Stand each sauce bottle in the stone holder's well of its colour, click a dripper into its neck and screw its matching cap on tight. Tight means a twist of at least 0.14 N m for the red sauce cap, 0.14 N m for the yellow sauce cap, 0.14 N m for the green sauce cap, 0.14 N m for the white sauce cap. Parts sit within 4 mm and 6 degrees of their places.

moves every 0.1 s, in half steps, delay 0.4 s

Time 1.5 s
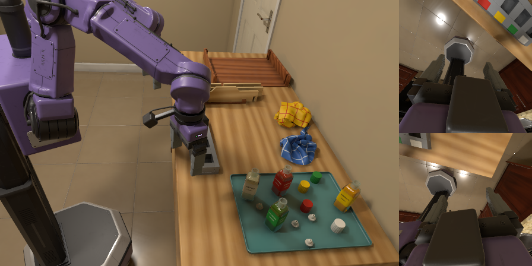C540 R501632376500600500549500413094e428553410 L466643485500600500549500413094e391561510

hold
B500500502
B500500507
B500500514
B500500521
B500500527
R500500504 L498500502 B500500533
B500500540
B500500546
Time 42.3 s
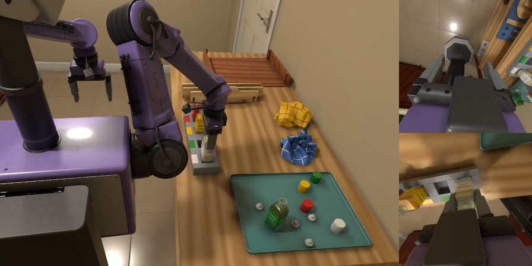C540 R522674436500600500514500401044e470561405 L423643450500600500599500517094e373561387

Re504502504
hold
hold
hold
R500502500500500502522
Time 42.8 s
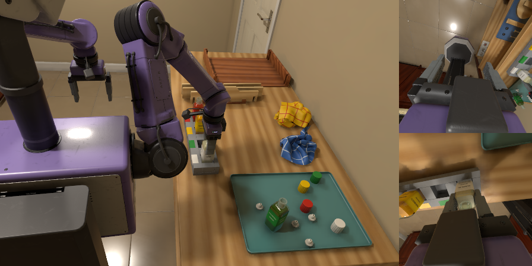C540 R522679436500600500514500401044e472562408 L423643450500600500599500517094e373561387

hold
hold
hold
R500492500
R500482498
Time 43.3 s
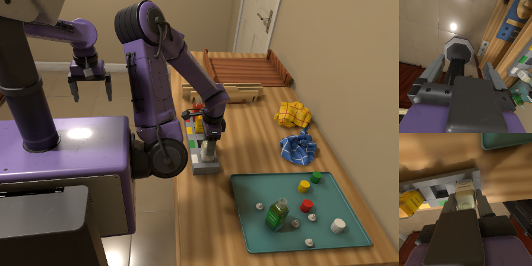C540 R521679436500600500514500401063e472562408 L423643450500600500599500517094e373561387

R500460498
R500434498
R515414488500504500500
R541404469500514500500e475486453
R568420444500526500500e499488470
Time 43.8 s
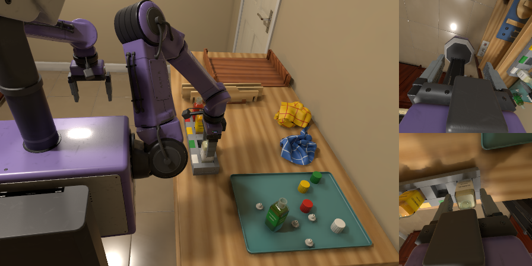C540 R522677436499600500514500401066e472562407 L423643450500600500599500517094e373561387

R590450424500540500500
R601480408498552500500
R604500400498562500500
R601508396498566500500
R597512391498570498500e574510546
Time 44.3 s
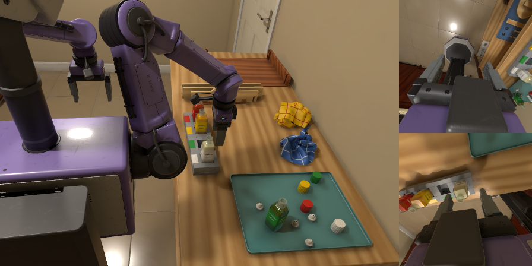C540 R529659429500600501504501400066e467559398 L422643450500600500599500517094e373561387

R592510387498572498500e578516548
R589510381498572498500e585516537
R583510380498566498500e594512516
R579512379498560498500
R568514386498550498500
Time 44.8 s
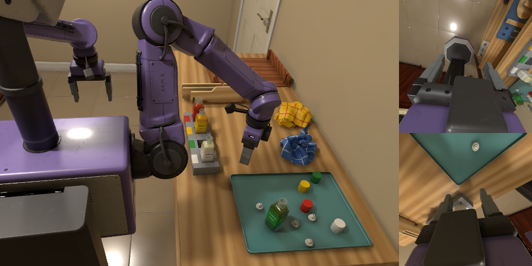C540 R554659405499600501452501412066e485558404 L423643450500600500599500517094e373561387

R555516399498540498500
R538520425498526498500
R521522455498514498500e545516503
R510520479498506498500e525516511
hold
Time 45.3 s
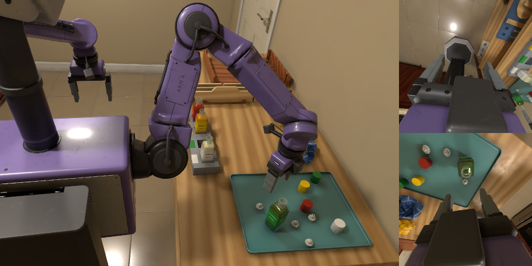C540 R570662380499600502420500440066e505560403 L423643450500600500599500517094e373561387

hold
hold
hold
R500512498
R500524500500500502500
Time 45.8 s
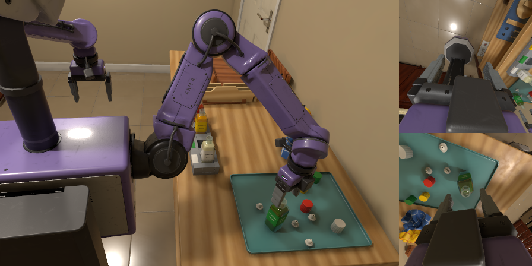C540 R573666375500600501416500446066e511562404 L423643450500600500599500517094e373561387

R500546500
R500562500e541520506
R500568498e544530513
R498562498e540528514
R498544500
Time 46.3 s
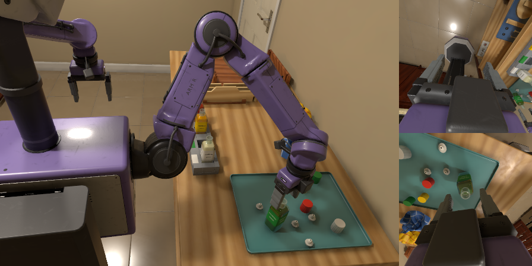C540 R573669374499600501416500445066e514563403 L422643450500600500599500517094e373561387

R498528500
R500514500
hold
R500500500
R500500500500502500460
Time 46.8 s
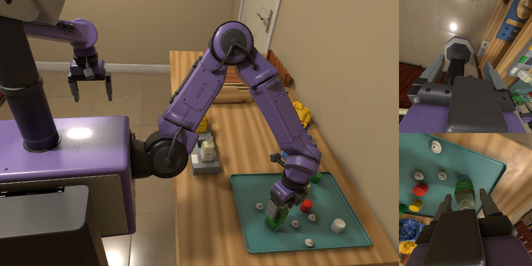C540 R573682374499600501416499445066e522568405 L423643450500600500599500517094e373561387

R500498500500502500460
R500500500500500500460
R500500500500500500460
R500498500500500500490
R498498500500500500490
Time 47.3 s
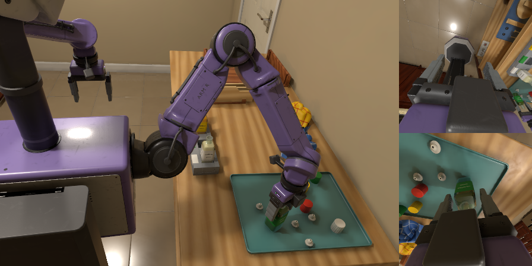C540 R573682374499600501416500446051e523569405 L423643450500600500599500517094e373561388

R498498500500500500490
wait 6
R500498498
hold
hold
hold
R498484500
R498468502502500498500
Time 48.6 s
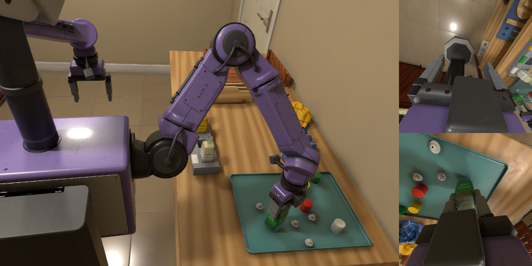C540 R573682374499600501416500446044e523568405 L423643450500600500599500517094e373561388

R498442518502496498500
R494424539500492498500
R486420576500484500500
R476428609500474500500e403486533
R466440633500464500500e401492531
R459450639500458500500e402494525
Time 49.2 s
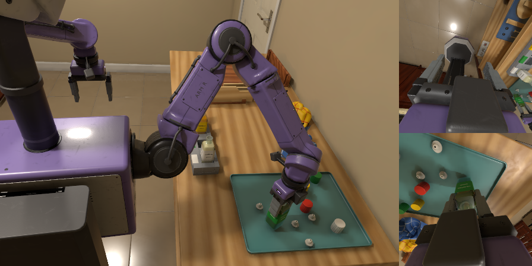C540 R573678375500600502416501446044e519567405 L423643450500600500599500517094e373561388

R449454638500454500500e407494512
R440456633500450500500e410496502
R432454630500448500500e411496494
R423454625502446502500e416498487
R415454620502446502500
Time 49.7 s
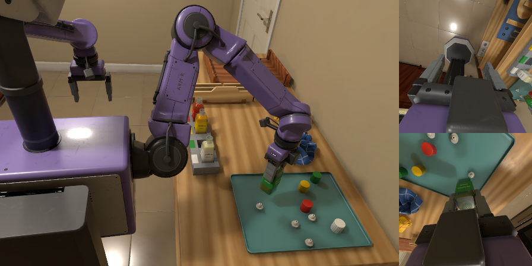C540 R568663398500600501429501430044e498563412 L423643450500600500599500517094e373561387

R406456615502444500500
R399456610500446500500
R393458602500448500500
R386472597500452502500e455490457
R383494587500456502500e484478449
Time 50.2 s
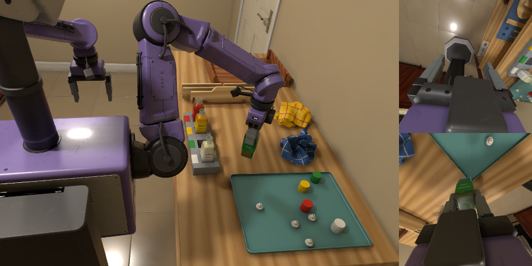C540 R552653427500600500462500408044e478563411 L423643450500600500599500517094e373561387

R399540570502462502500e507480469
R425580549502468502500e512496503
R457604527502478502500
R481602512
R494578505
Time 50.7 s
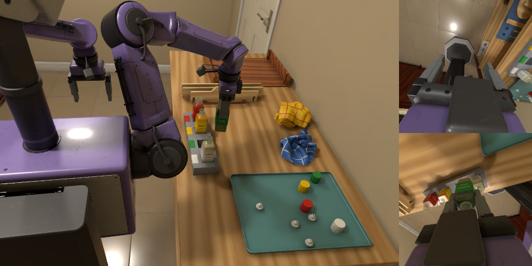C540 R528647449500600499499499400044e465562403 L422643450500600500599500517094e373561387

R498552498
R498524498
R498508498
hold
hold
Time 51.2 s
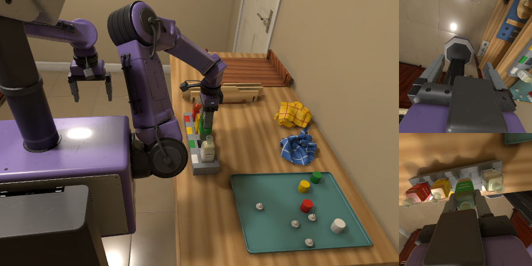C540 R519667456500600500515500401044e469564409 L423643450500600500599500517094e373561387

hold
hold
R502500498
R502502498498500502500
R502508498
R500512500
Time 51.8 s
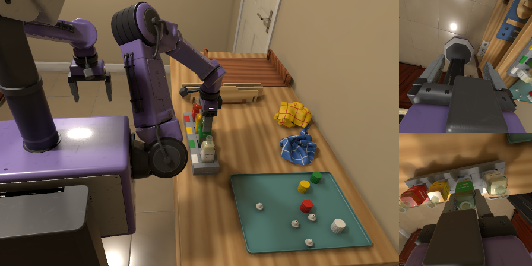C540 R519669456500600500515500401044e469564410 L423643450500600500599500517094e373561387

R500516500
R500518500
R500520498
R500524498
R500526498
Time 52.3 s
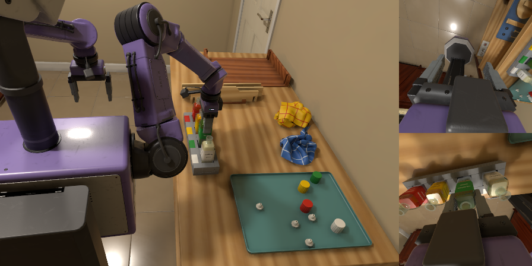C540 R519671455499600500515500401044e471564411 L423643450500600500599500517094e373561387

R500526500
R498520500
R498514500
hold
hold
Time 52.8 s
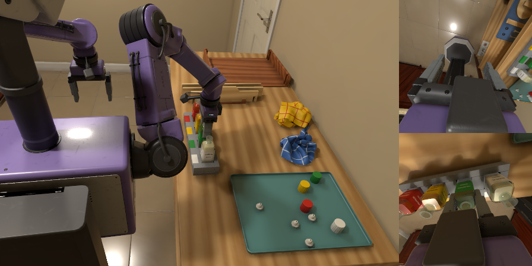C540 R519677455499600500515500401044e473566414 L423643450500600500599500517094e373561387

hold
hold
R500502500500502500522
hold
R500502500500500500500
hold
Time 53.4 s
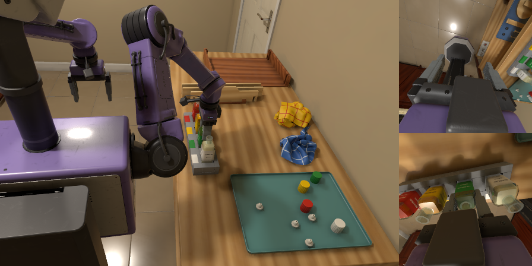C540 R519679455499600500515500401044e474567415 L423643450500600500599500517094e373561387

R500492500
R500478500
R500452498e479488476
R500422498e472480461
R517406488500504500500
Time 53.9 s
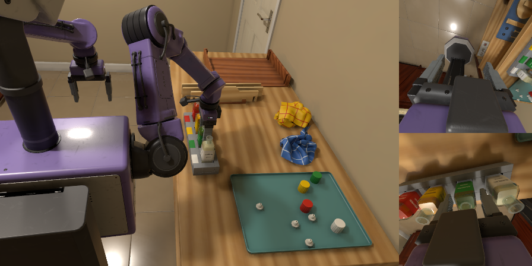C540 R519680455499600500514500401066e474567416 L423643450500600500599500517094e373561387

R547410471500510500500
R581442449500518500470
R609484432500528500500
R622518418498536500500
R623534410498542500500e577506526
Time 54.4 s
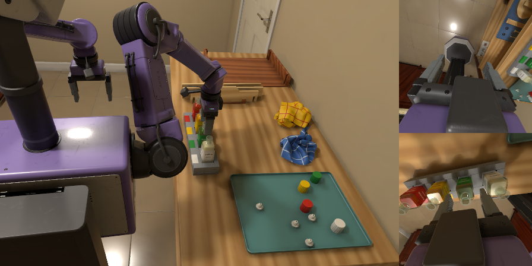C540 R519668455499600500514500401066e470564409 L422643450500600500599500517094e373561388

R618538402498548498500e581510525
R613538397500552498500e585512523
R611538393500554498500
R606538388498556498500
R604538384498556496500
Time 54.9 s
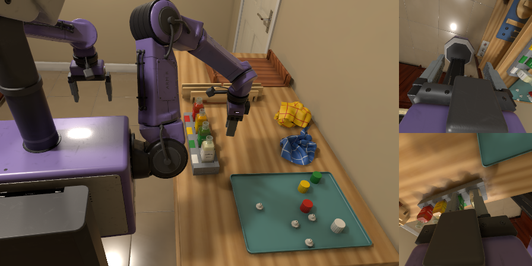C540 R545664438498600500489500401036e485561409 L423643450500600500599500517094e373561387

R597538379498558496500
R591538375498556496500
R584538370498556498500
R580538368500554498500
R576538365500552498500e593540470
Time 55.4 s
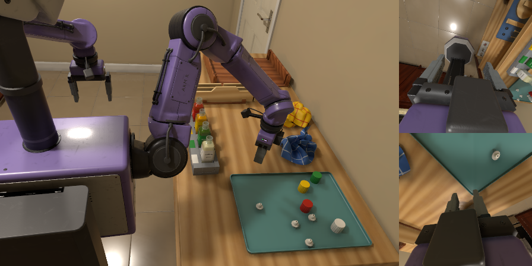C540 R566672417498600501453500412036e502564411 L423643450500600500599500517094e373560388

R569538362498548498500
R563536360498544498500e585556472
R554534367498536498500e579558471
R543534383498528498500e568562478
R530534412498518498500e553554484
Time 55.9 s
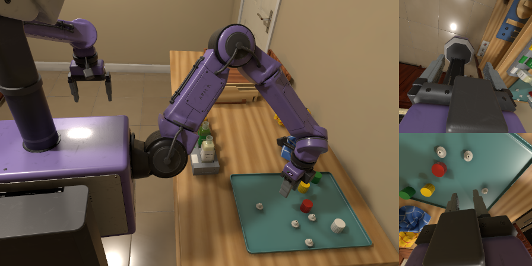C540 R586680389499600501421500439036e525570406 L423643450500600500599500517094e373561388

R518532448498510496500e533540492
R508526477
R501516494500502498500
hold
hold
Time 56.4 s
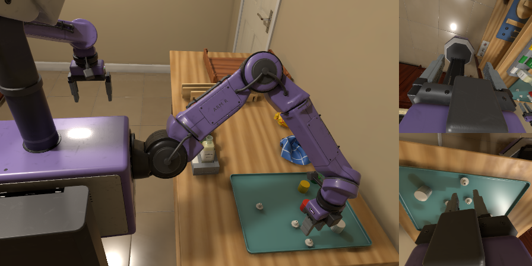C540 R597688362499600501408499462036e542583400 L423643450500600500599500517094e373561388

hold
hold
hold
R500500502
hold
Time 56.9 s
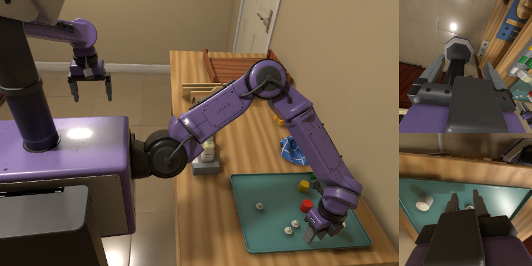C540 R598691359500600500407500464036e544586399 L423643450500600500599500517094e373561387

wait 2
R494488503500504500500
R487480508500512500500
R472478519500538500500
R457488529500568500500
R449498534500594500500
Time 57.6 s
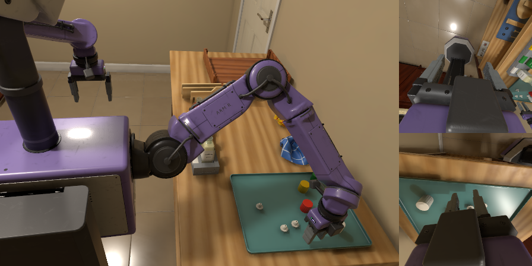C540 R598691359500600500407500464036e544586399 L423643450500600500599500517094e373561387

R447508534500608500500
R451512534500604500500
R455512529500592502500
R462510524500568502500e477500529
R472506517500546502500
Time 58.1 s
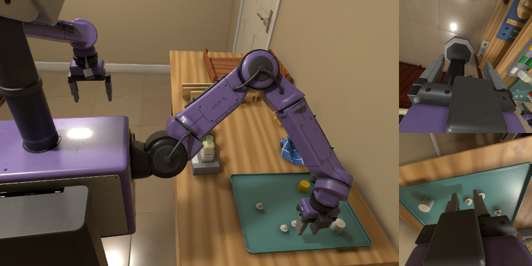C540 R592688364500600500400500499036e539582404 L423643450500600500599500517094e373561387

R483504510
R492502505500508500500
R498500500500502500500
hold
hold
